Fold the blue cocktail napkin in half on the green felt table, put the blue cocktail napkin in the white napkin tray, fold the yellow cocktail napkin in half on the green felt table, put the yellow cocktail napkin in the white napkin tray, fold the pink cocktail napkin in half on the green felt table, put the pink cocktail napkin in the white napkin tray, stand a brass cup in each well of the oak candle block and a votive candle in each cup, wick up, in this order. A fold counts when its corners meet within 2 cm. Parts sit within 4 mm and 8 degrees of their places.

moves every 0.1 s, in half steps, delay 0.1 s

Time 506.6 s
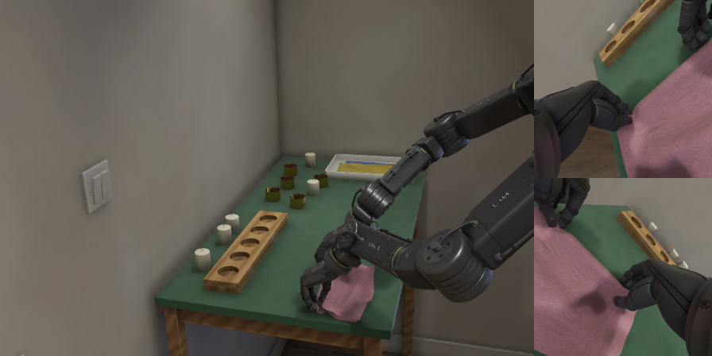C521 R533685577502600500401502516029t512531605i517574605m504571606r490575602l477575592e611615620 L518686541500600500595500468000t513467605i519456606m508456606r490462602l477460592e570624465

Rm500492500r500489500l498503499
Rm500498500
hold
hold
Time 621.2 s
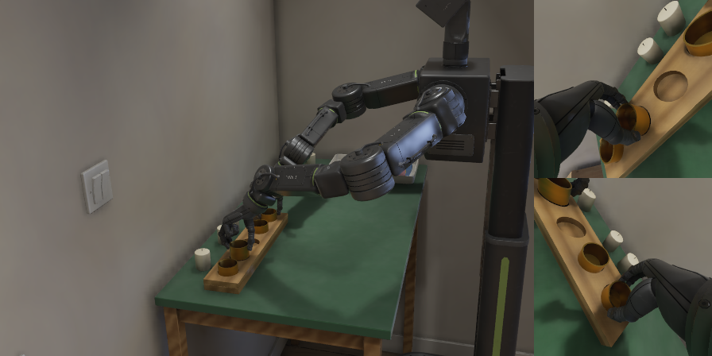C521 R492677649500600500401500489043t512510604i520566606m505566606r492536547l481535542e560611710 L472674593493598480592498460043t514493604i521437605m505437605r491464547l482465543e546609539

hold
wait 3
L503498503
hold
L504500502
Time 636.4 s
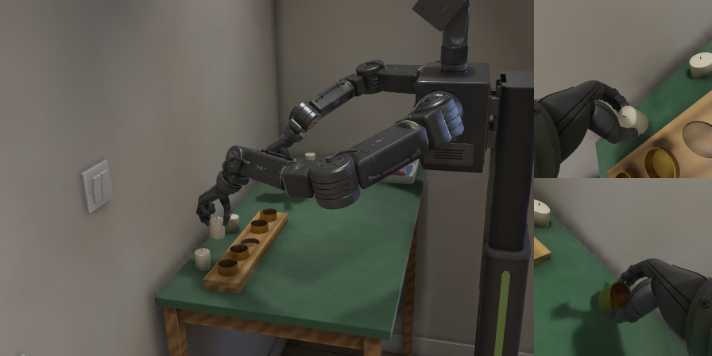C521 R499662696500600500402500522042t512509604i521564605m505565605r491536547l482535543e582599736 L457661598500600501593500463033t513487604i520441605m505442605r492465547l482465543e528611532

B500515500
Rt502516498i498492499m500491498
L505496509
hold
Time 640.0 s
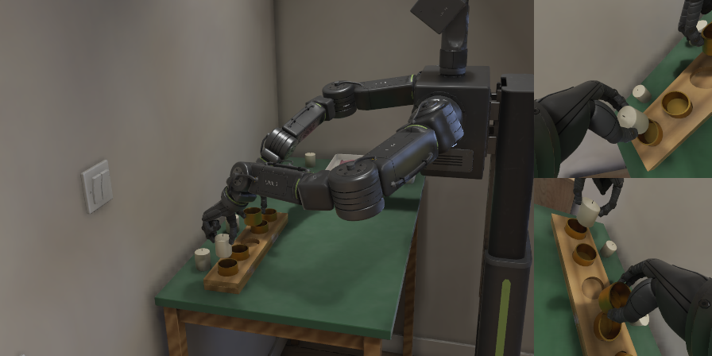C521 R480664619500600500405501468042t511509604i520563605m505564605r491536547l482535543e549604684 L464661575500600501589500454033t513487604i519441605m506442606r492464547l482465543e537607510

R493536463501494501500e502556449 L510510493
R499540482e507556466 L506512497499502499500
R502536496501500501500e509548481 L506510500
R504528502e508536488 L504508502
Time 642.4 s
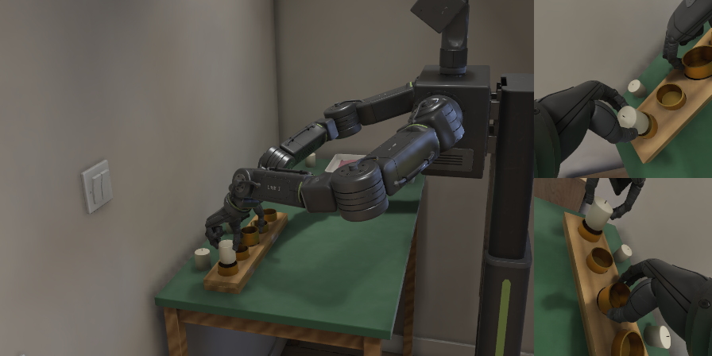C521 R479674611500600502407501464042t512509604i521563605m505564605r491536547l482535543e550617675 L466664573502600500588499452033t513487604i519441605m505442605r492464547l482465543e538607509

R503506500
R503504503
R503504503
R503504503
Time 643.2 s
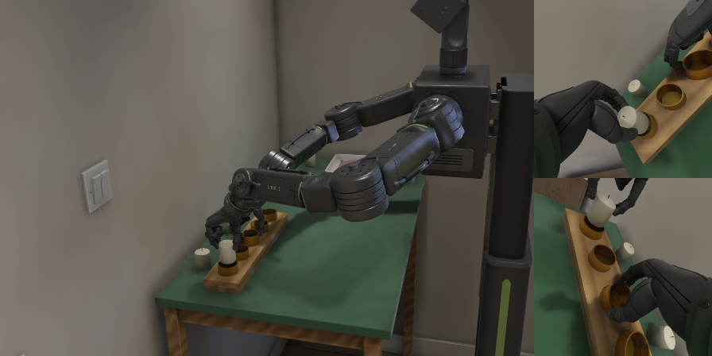C521 R479676611500600502407501464043t513509604i520564605m505564605r491536547l482535543e551618674 L466664573502600500588499452033t513487604i519441605m505442605r492464547l482465543e538607509

R503506500
R503504500
R503502500
R504502502
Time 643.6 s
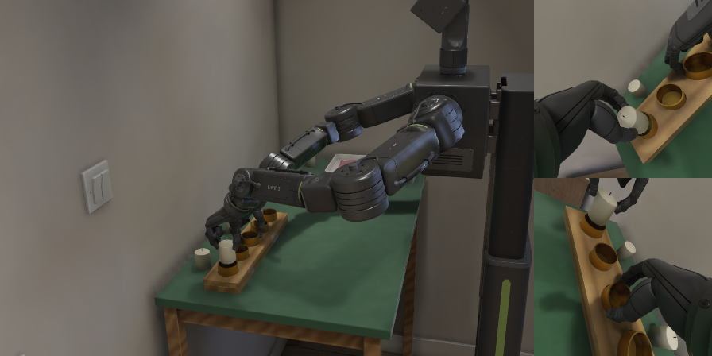C521 R479677611500600502407501464043t513509604i520564605m505564605r491536547l482535543e551619674 L466664573502600500588499452033t513487604i519441605m505442605r492464547l482465543e538607509

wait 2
Rt500508500i500496500m500495499
Rt500499500i500499500m500499500
Ri500501500m500501500
Rt500499500i500502500m500502500
Rt500499500i500503500m500502500
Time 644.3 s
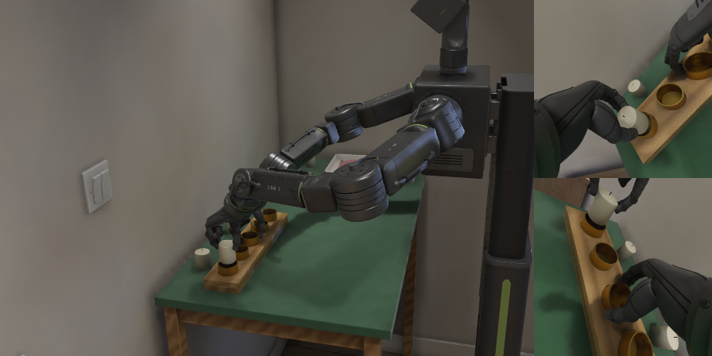C521 R479678611500600502407501464046t513507604i520565606m505565605r491536547l482535543e551619674 L466664573502600500588499452033t513487604i519441605m505442605r492464547l482465543e538607509

Rt500498500i500503500m500503500
Rt500493500i500510500m500510500r500500502l500499503
Rt500491500i500512500m500512500r500499503
Rt500495500r501498504l501498505
Rr500499505l500500503
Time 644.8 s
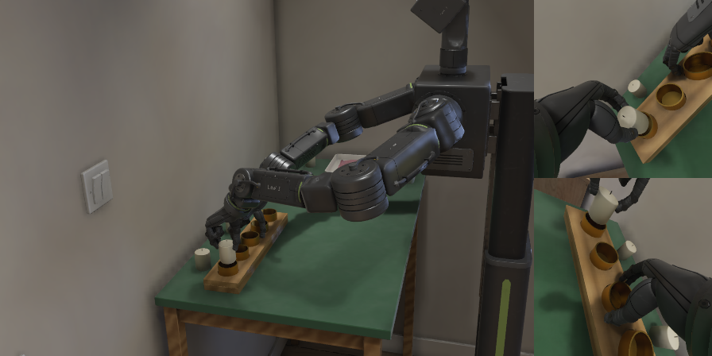C521 R479678611500600502407501464061t513501605i520575606m505575605r491535549l482534545e551619674 L466664573502600500588499452033t513487604i519441605m505442605r492464547l482465543e538607509

Rr500500503l500500502
Rt499500500r500501503l500500501
Rr500500502l500500501
Rl500500501 Lt500484498i500509498m500509496
hold
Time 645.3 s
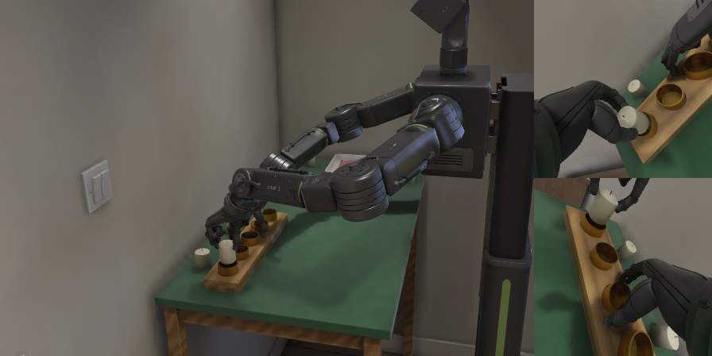C521 R479678611500600502407501464067t513499605i520579606m505579605r492534554l482534548e551619674 L466664573502600500588499452033t513487604i519441605m505442605r492464547l482465543e538607509

Rr500500501
hold
Rl501500501
hold
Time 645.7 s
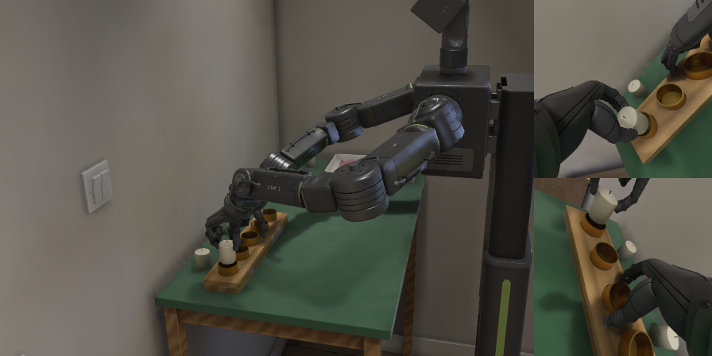C521 R479678611500600502407501464067t512499605i520579606m505579605r492534556l482534550e551619674 L466664573502600500588499452033t512488605i520442605m506443605r492464547l482465543e538607509

hold
Rl500499500
R503496500 L503500503
R503492500l500499500 L503502503t502482497i499507498
R503488500 L503506503
R503486503 L503508503
R503486503 L503510503
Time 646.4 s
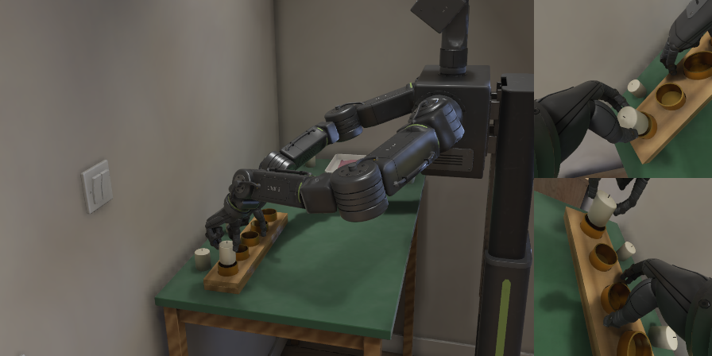C521 R479677611500600502407501464067t512499605i520579606m505579605r492534556l482533550e551619674 L466665573502600500588499452033t512488605i520442605m506443605r492464547l482465543e538607509

R503484503 L503510503
R504484502 L503510503
R504484502 L503510500
R503484500 L503510500
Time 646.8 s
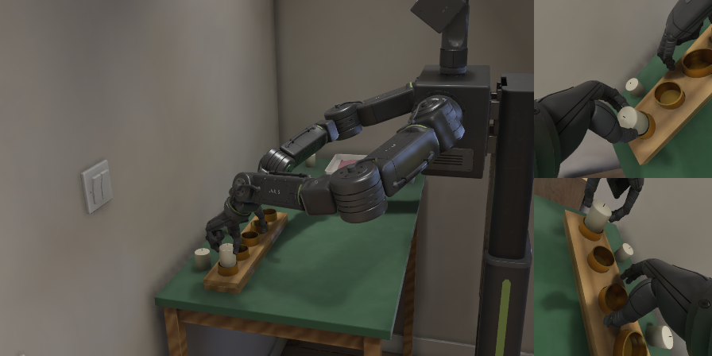C521 R479675611500600502407501464067t512499605i520579606m505579605r492534556l482533550e550618674 L466667574502600500588499452033t512488605i520442605m506443605r492464547l482465543e537608510

R503484500 L503510500
R503484500 L503512503t503482497
R503486503 L503512503
R503486503 L503512503
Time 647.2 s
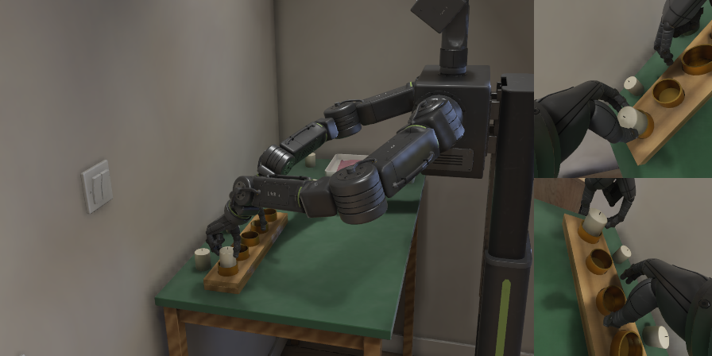C521 R479672611500600502407501464067t512499605i520579606m505579605r492534556l482533550e550617675 L466669574502600500588499452033t513488605i520442605m506443605r492464547l482465543e537608510

R503486503 L503510500
R504484502 L503510500
R504484504 L503510500
R504484504 L504512502
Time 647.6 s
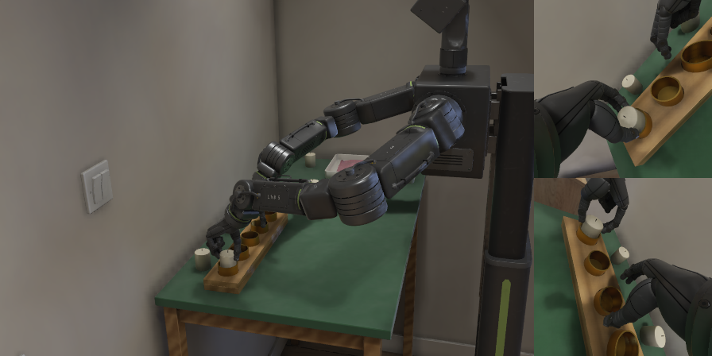C521 R479670611500600502407501464067t512499605i520579606m505579605r492534556l482533550e550616675 L466671574502600500588499452033t514488605i520442605m506443605r492464547l482465543e537609510

R504486507 L504510502
R504488507 L504510502
R504490507 L501508501
R504492507e497490503 L501506501t501482497m499507498
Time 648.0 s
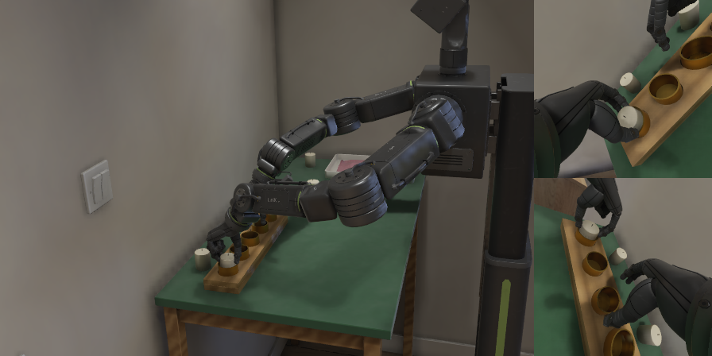C521 R479668612500600502407500464067t512499605i520579606m505579605r492534556l482533550e550615677 L466673574502600500588499452033t514488605i520442605m506443605r492464547l482465543e537610511

R504494504
L504502502
hold
hold
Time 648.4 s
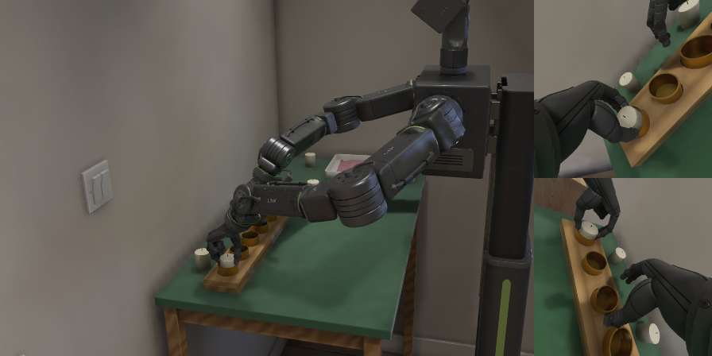C521 R479667612500600502407501464067t512499605i520579606m505579605r492534556l482533550e550614677 L466674574502600500588499452033t513488605i520442605m505443605r492464547l482465543e537610511

hold
hold
L501498501
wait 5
Lt500483497
hold
Lt500485498m500506498
Lt500494499i499503499m500503499
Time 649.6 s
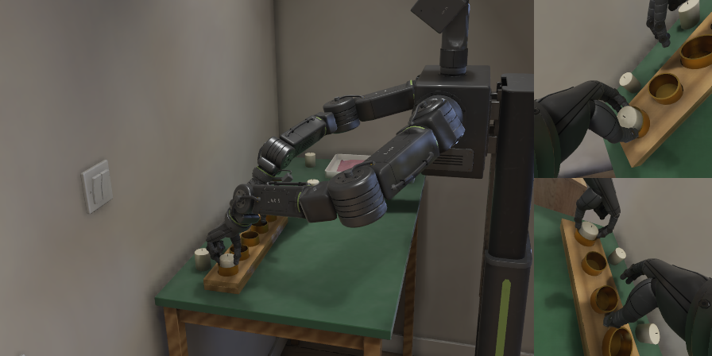C521 R479667612500600502407501464067t512499605i520579606m505579605r492534556l482533550e550614677 L466674574502600500588499452033t513488605i520442605m505443605r492464547l482465543e537610511

L503500500t501500500i500499500m500499500
Lt501501500i500499500
Lt500501500i500498500m500498500
L504500502t500502500i500498500m500498500
Lt500504500i500495500m500495500
Lt500508500i500488500m500484500r500501501l500500502
Lt500508500i500487500m500480500r500502505l500502504
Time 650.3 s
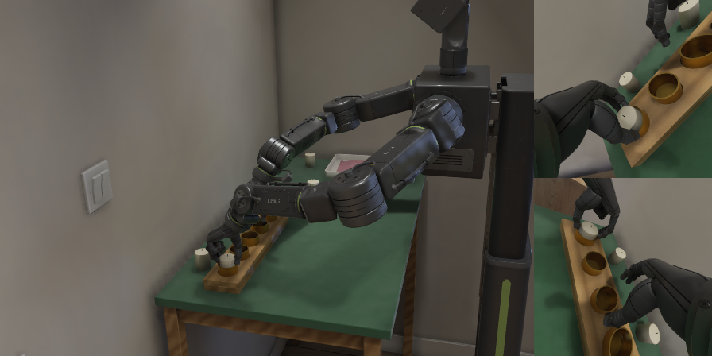C521 R479667612500600502407501464067t512499605i520579606m505579605r492534556l482533550e550614677 L466674574502600500588499452040t513491605i520438605m505440605r492464547l482465543e537610511

Lt499504500r500501504l501502505
Lt499500500m500497500r500501506l500501503
hold
Lt500499500m500504500r500501504l500500501
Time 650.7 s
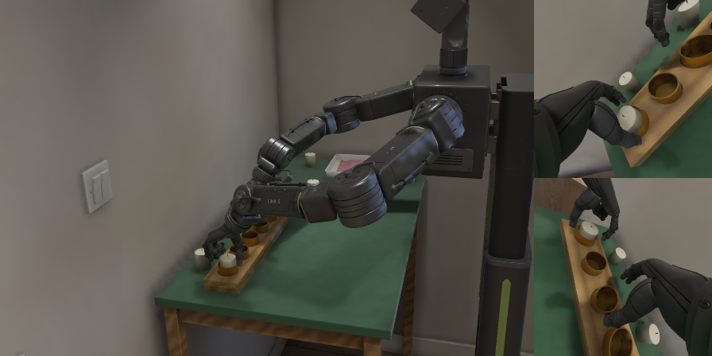C521 R479668612500600502407501464067t512499605i520579606m505579605r492534556l482533550e550614677 L466674574502600500588499452062t513498605i520425605m505421605r492465551l482466548e537610511

hold
L503496500l501501502
hold
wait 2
R509492519500502500500t500501500m500498500 L501494501
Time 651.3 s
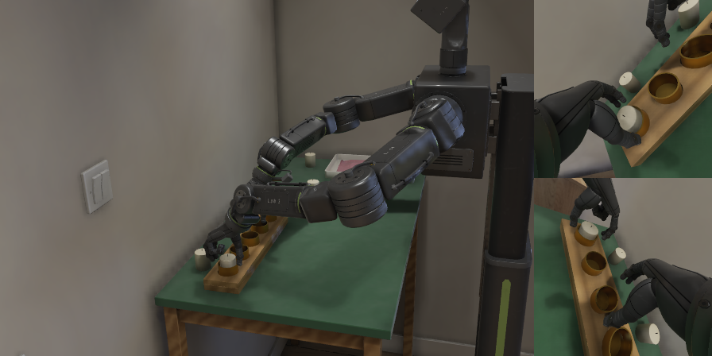C521 R479667612500600502407501464067t512499605i520579606m505579605r492534556l482533550e550614677 L466674574502600500588499452059t513497605i520425605m505425605r492466555l482467550e537610511

R515488540499506501500t500505500i500497500m500496500 L501488501
R525480572499510501500 L503478503
R533476595497514500500i500497500 L504472502
R538472609497516500500t500504500i500499500m500497500r500500499 L504468502
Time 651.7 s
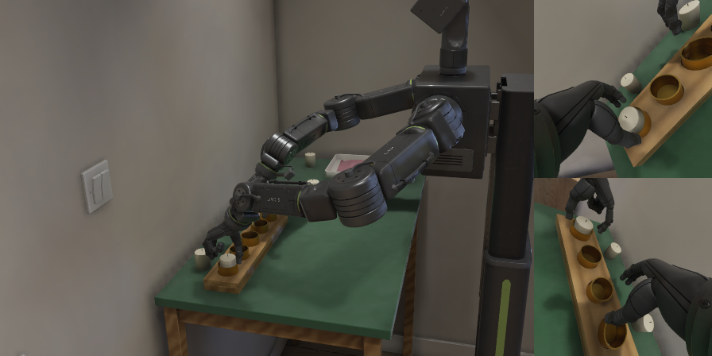C521 R481666619499600501405500467060t512503605i520576606m505575605r492534556l482533550e551614683 L466672574502600500588499452059t513497605i520425605m505425605r492466555l482467550e537610511

R539474616499516499500t500501500m501500500r500499500e537488599 L504470502
R540480618499518499500i500499500e543486597 L503474500
R540484618499518499500t500499500m500501500e547484593 L503478500
R540490618499520499500 L501482501
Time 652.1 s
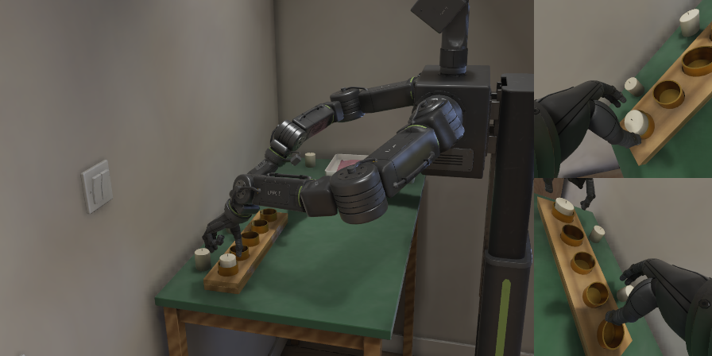C521 R487662638499600500403499477058t513505605i520575606m506575605r492533556l482533550e557612700 L466667574501600500588499452059t513497605i520425605m505425605r492466555l482467550e538608510

R540494621500522497500r500501500 L500486503
R540496621500522497500 L498488507
R540498621501524499500 L497488508501498501500
R539498619500524500500e564488566 L495488510
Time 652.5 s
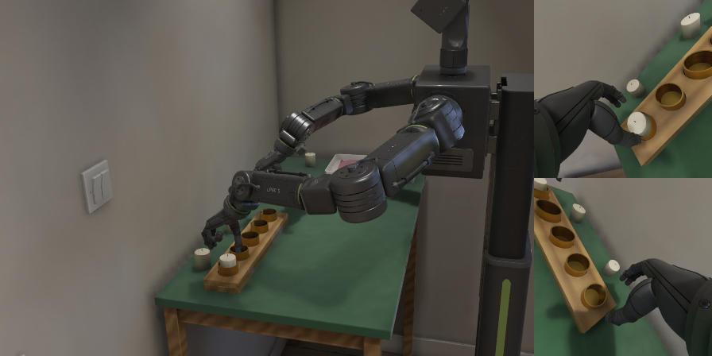C521 R493661657500600500401500489058t513504605i520575606m505575605r492534556l482533550e566611715 L465665574502600500588499452059t513497605i520425605m505425605r492466555l482467550e537608510

R539498619500524500500e570490564 L493490510
R539498619500524500500e570488558 L490490512499496501500
R539498619500524497500e570490552 L488492514
R539498619500526497500e567488547 L489492515500496503500
